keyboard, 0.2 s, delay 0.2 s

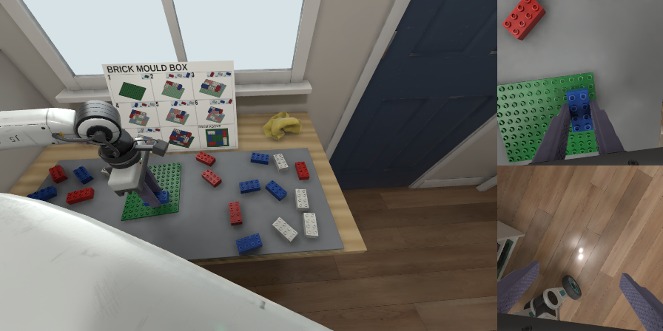R 539 414 -77, 0 100 0, 39 0 -92, 128. L -262 473 269, 0 100 0, 18 0 -98, 30. Base. Head 22 51. Camera 535, 0 78 63, 100 0 0

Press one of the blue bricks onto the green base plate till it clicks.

L> d1 f11 w2 x10
